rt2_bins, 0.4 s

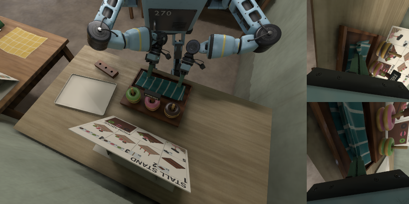R 402 -120 836, 66 -25 -71, 66 -25 70, 2. L 468 57 839, 67 -25 -70, 65 -26 71, 2. Base. Camera 893 -80 1509, -42 -1 -91, -4 100 0

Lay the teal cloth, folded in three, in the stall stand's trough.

0 127 129 128 128 128 128 248 127 128 128 128 128 128 248 128 128 128
